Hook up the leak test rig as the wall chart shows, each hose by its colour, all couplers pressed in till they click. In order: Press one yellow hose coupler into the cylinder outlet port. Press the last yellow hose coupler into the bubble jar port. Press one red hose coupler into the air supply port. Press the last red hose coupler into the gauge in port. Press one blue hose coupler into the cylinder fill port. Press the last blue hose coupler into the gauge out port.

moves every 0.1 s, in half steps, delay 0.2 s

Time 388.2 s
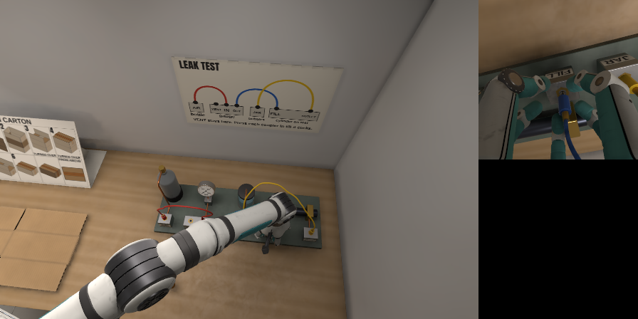C558 R525743329498600509472491596043t500471647i527491647m517524647r483524647l472491647e453632272

R493486505
R495484505
R497484506
R497486504
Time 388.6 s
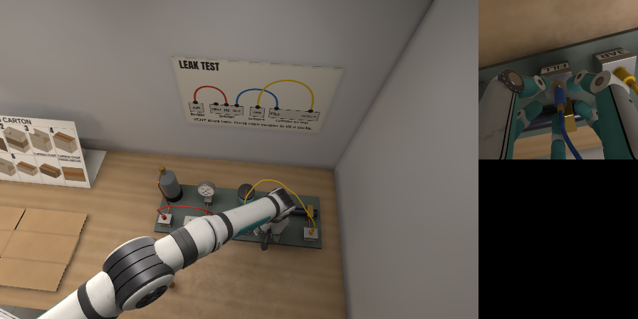C558 R524741331498600509472491596043t500471647i527491647m517524647r483524647l472491647e452631273

R498488500
hold
Rm499500500
hold
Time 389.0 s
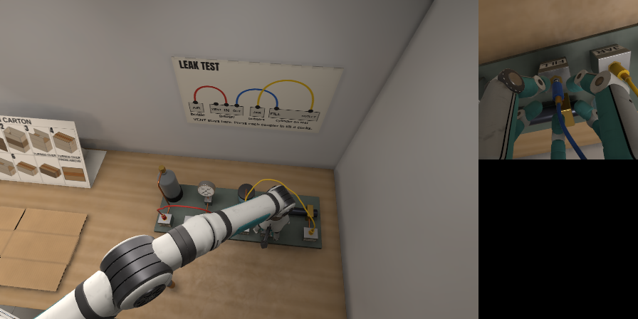C558 R524739332498600509472491596043t500471647i527491647m517524647r483524647l472491647e452630273

hold
R496502497t500501499i498500499m499498499r501498499l502500499
R496508497t500507497i491503496m495492496r506492496l509503496
R498512498t500501500i498500500m499499500r501499500l501500500
R498514498t500503501i497501501m498498501r502498501l502501501
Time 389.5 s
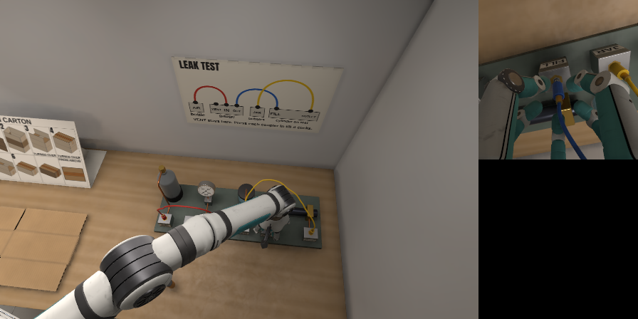C558 R524739332498600509472491596042t500471647i527491647m517523647r483524647l472491646e452630273

R498514498t500501502i499500502m500499502r501499502l501500502
R498510498t500504501m498497501r502497501l503501501
R498504500t500505498i493502497m496494497r504494497l507502497
R498498500500500500500t500514493i481506490m489484490r511484490l518506490
